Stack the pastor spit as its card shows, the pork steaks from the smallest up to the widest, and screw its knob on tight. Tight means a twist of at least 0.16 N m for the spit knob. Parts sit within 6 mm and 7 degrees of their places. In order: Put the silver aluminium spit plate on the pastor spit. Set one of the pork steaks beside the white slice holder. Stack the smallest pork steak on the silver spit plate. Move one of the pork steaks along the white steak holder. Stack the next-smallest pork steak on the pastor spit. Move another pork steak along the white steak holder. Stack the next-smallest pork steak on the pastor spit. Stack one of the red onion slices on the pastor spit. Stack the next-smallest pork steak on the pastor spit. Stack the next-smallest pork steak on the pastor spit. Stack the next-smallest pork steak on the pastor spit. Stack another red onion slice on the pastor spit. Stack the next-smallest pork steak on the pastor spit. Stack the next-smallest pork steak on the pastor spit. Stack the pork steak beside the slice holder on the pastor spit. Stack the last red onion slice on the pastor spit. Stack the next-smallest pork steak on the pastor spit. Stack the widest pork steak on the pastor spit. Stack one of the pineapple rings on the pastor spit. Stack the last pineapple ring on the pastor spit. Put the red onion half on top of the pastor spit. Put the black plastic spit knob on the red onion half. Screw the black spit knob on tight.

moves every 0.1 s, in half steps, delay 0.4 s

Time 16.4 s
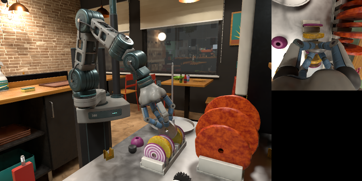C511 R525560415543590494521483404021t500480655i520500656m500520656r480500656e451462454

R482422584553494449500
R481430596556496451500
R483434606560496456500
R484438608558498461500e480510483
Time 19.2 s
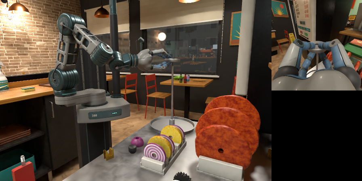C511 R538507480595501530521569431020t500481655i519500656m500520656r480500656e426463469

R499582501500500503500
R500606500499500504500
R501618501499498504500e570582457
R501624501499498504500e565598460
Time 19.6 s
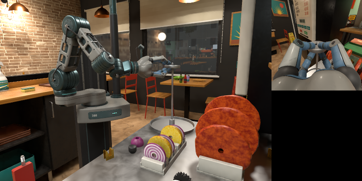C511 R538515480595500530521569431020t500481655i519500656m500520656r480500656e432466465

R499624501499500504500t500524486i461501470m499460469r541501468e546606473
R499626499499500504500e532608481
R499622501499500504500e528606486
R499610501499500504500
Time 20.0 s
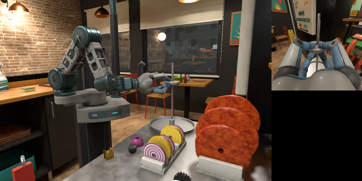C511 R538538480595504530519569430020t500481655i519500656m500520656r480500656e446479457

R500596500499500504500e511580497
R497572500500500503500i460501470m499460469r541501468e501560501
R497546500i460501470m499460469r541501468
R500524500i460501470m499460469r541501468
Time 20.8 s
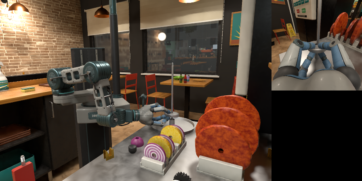C511 R538577480595508530516569429020t500481655i519500656m500520656r480500656e456516451

Rt500513494i478501487m499477487r523501487
Rt500499500i500500499m500499500r501500500
Rt500498500i502500500m500502500r498500500
R500500500t500496500i504500500m500504500r496500500
Rt500495500i506500500m500506500r493500500
Rt500493500i507500500m500507500r492500500
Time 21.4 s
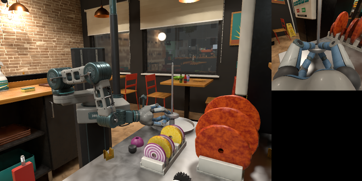C511 R538578480595509530516569429020t500480655i519500656m500520656r480500656e456517451

Rt500493501i507500501m500507501r493500500
Rt500497501i503500501m500506501r494500500
R491500497m500504501r499500501
R476500493m500503501r501500501
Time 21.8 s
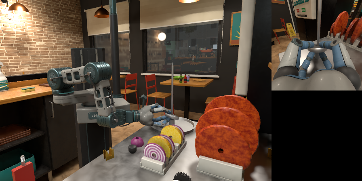C511 R538578480595509530516569429030t500475656i525500656m500524656r475500657e456517451

R460498489m500501500
R452496486e452494498
R466486475496498504500m500498500e448472499
R490468456489494509500m500497500
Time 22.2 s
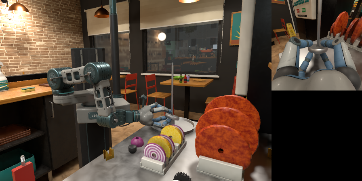C511 R537578480595509530516569429044t500470657i530500657m500532657r468500657e456517451

R526450439480488517500
R566434433469484526500
R594428438461482529500e510376521
R608424447456480530500
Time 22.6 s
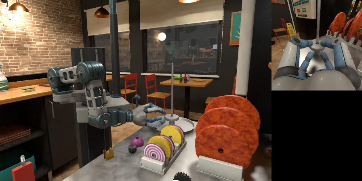C511 R529576476595510530515568428044t500470657i530500657m500533658r470500658e447515450

R614424461454480533500
R619426473449480534500
R623428489447482534500
R626428503444484535500
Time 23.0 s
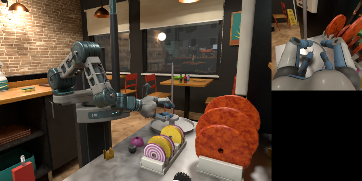C511 R541565464588530536515555418041t500470657i530500657m500530658r470500658e446492449

R625434516441488535500e612492534
R620440526441492537500e628510547
R608448530445498539500
R592460529452504537500
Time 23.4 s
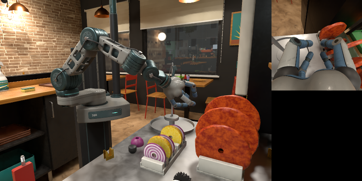C511 R564550457572561532519527406041t500470657i530500657m500530658r470500658e457480453

R574476522462508533500
R557488514472512529500
R540504508479512524500
R528524503486508514500
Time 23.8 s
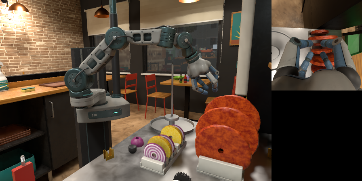C511 R588538460551586506522493403041t500470657i530500657m500530658r470500658e483481461

R517532497492504509500
hold
hold
R500502503497500500500
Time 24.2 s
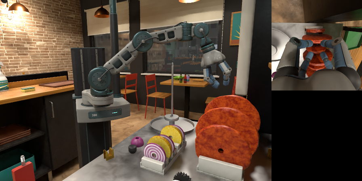C511 R600534462533594486518479404041t500470657i530500657m500530658r470500658e510483476

hold
hold
hold
hold
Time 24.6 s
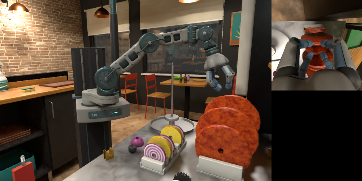C511 R603538462529594482517477404041t500470657i530500657m500530658r470500658e515485479

R507522493e506520494
R514544489
R517556486
R517552489
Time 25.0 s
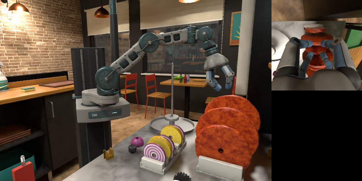C511 R603538462529594481517476404041t500470657i530500657m500530658r470500658e515484480

R513542490
R511532494
R506516497
hold
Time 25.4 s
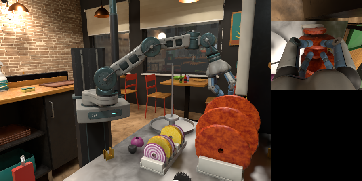C511 R605547460528594481517476405041t500470657i530500657m500530658r470500658e517489478

hold
hold
Rt500504501i495500500m500495500r506500500
hold
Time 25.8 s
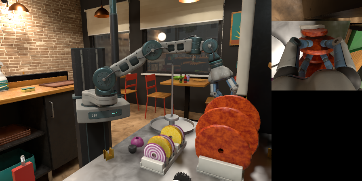C511 R607552459529594481517476405041t500470657i530500657m500530658r470500658e518493477

Rt500504500i495500500m500495500r506500500
Rt500506500i495500500m500495500r506500500
Rt500506500i495500500m500495500r506500500
Rt500505500i495500500m500495500r506500499
Rt500506497i492500496m500491496r510500495
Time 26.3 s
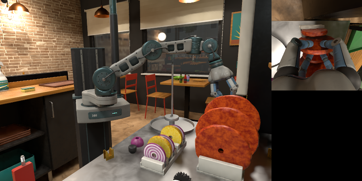C511 R607552459529594481517476405035t500473658i527500657m500527658r474500658e518493477

Rt500517490i475500485m500474485r527500484
R500496500t500527482i461500472m500460471r541500470
R496472501t500530481i458500468m500457467r544500466
R492442506t500528482m500458468
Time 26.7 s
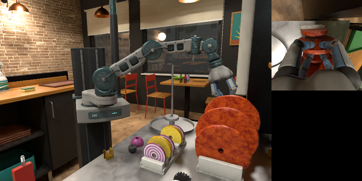C511 R607552459529594481517476405026t500478658i523500658m500523658r477500659e518493477

R480420512499496499500m500459468
R465412519499492499500
R430416523497482500500
R396424524497470500500
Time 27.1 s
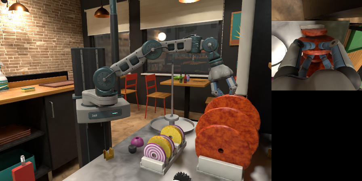C511 R607549459528594482517476405020t500481656i520500656m500520656r480500657e518493477

R374432508497466503500
R370432493497466503500
R375436476499470504500e375456464
R375438459499474504500
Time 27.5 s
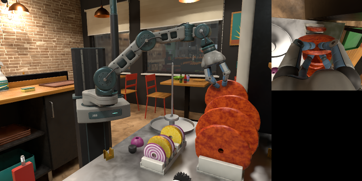C511 R597533463530594483527475407020t500481656i520500656m500520656r480500657e510482479

R379442440500480506500
R385448429501486507500
R392456416503492506500
R397466408504498504500
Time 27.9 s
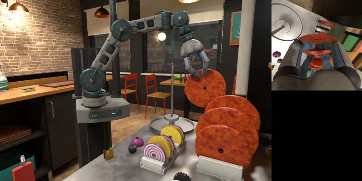C511 R571520460532594488547473416020t500481656i520500656m500520656r480500657e483470472

R406478405506504503500
R417492405507510501500
R420514399511520497500
R420540399515528493500
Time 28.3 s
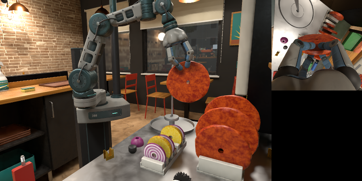C511 R547510445530595492556475421020t500481656i519500656m500520656r480500657e461465465

R427572412520536488500
R440598430520540486500
R457614458520538486500
R473614482515530487500
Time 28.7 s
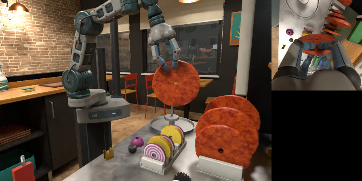C511 R530511424530595494547480414020t500481656i519500656m500520656r480500657e449464457

R487590496508518491500
R494560500503508494500
R499530501500502497500
hold
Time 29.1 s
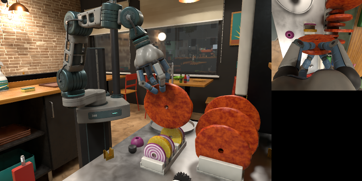C511 R520532412537593499522490403020t500481656i519500656m500520656r480500657e439464454

hold
hold
Rt500526483m499459467
hold
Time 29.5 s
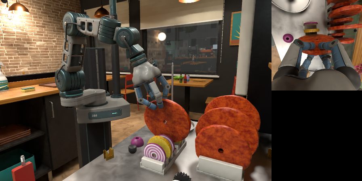C511 R519543412540592499516492402020t500481656i519500656m500520656r480500657e437465453

R500502500497500500500
R500508500
R499510499497500500500e499510499
R496508496e496508499
R494502494
R496500493
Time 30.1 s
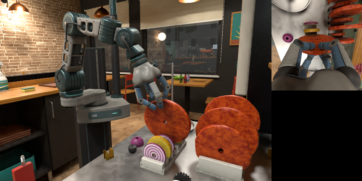C511 R519544412539592498516491402020t500481656i519500656m500520656r480500657e437465454

R496500493
R496500496500502500500
R504498507494502503500
R512498520487500507500
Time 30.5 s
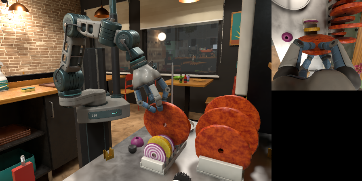C511 R518546411539592497516490402020t500481656i519500656m500520656r480500657e437466453

R516498527485498510500
R517500528483500511500
R517500528482500510500
R516500527483500509500t500526484m499459467
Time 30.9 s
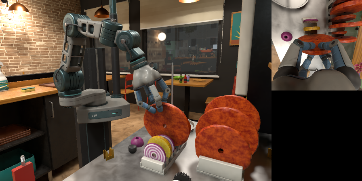C511 R519546411538592495515488402020t500481655i519500656m500520656r480500657e437466454

R510498518m499459467r543500466
Rm499459467
R499498501500500500500m499459467
Rm499459467
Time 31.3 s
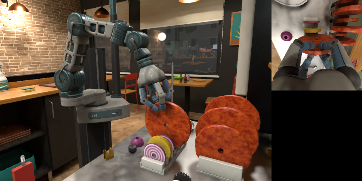C511 R522547417531594484517478404020t500481655i519500656m500520656r480500657e440465459

Rm499459467
R500506500m499459467
R500522500t500526485m499459467
R500526500m499459467
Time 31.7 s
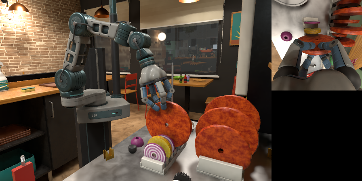C511 R522547418529594481517476405020t500481656i519500656m500520656r480500657e442465460

R500514500m499459467
Rm499459467
Rm498459467
Rm498459467
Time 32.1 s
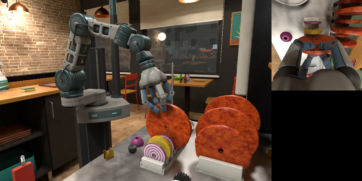C511 R523551418529594481518476405020t500481656i519500656m500520656r480500657e442465460

R499500501500500500500t500520489i468500478m499467477r534500476
Rt500507497i488500494m499488494r513500494
Rt500499500i501500500m500501500r499500500
Rt500497500i503500500m500503500r497500500
R500500500t500495500i505500500m500505500r495500500
Rt500492501i508500500m500508500r492500500
Rt500491501i508500500m500508500r491500500
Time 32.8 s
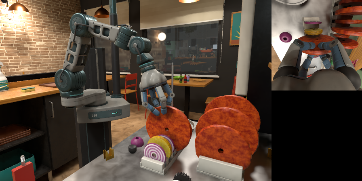C511 R523552418529594481518476405022t500480656i520500656m500521657r480500657e443465460

Rt500495501i505500501m500505501r494500500
R499496501i502500501m500501501r498500501
R492476506t500501500r501500500
R487454510
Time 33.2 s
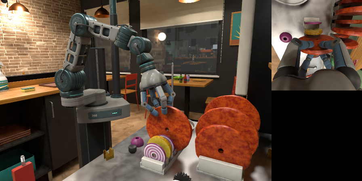C511 R523552418529594481518476405035t500473657i527500656m500527657r473500657e443465460

R502438516499500501500
R527436521497500503500
R572446532496500504500
R607456543
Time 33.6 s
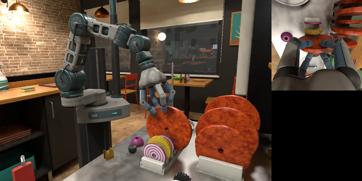C511 R522548419529594481517476405041t500470657i530500657m500530658r469500658e442465460

R625466550496500501500
R628470552496502499500
R624472557496504496500
R624474560496506496500
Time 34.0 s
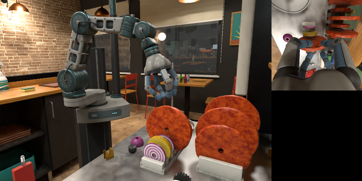C511 R530536424528594480518474405041t500470657i530500657m500530658r470500657e444463462

R622476561497506494500
R622478564496506493500e622534541
R621480565496506493500e624530551
R621486568496508493500e631528564
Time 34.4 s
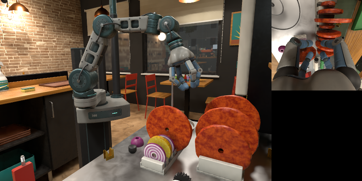C511 R556530435528593477516472405040t500470657i530500657m500530658r470500657e466467463

R617492567494510494500
R608498564493510499500
R585506553492508500500
R563518542492508503500
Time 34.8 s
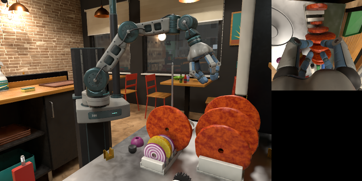C511 R582525449531592475510471405040t500470657i530500657m500530658r470500657e491473472

R536528521489508506500
R517538511486506511500
R494554494483502517500
R474568478482500524500
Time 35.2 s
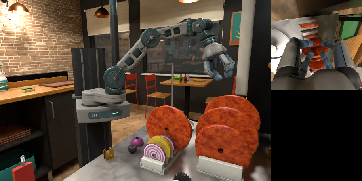C511 R602526461529591470504468405040t500470657i530500657m500530658r470500657e517478489

R463572458482498524500
R464568459485498521500
R474560466489498514500
R490552476496498507500
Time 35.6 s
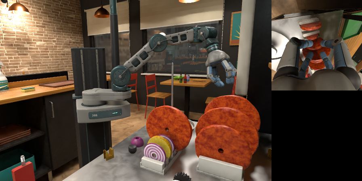C511 R604535463519590461505459409040t500470657i530500657m500530658r470500657e529484503

R500536489
R501516496
R500502500500500500500
hold
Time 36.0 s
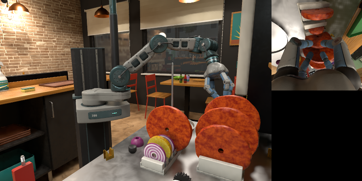C511 R598549455508588453512452413040t500470657i530500657m500530658r470500657e529485501

hold
R506518494i499500500m500498500
R513536490t500506498i490500496m500489496r510500496
R517548489t500502500i498500500m500499500r502500500
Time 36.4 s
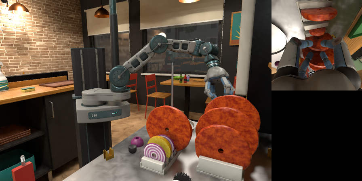C511 R598552454508588453513452413040t500470657i530500657m500530658r470500657e529485499

R517548489t500507497i488500495m500488495r512500495
R515548490t500498501i503500501m500503501r497500501
R515550490i504500502m500504502r497500502
R515548490i506500503r494500503
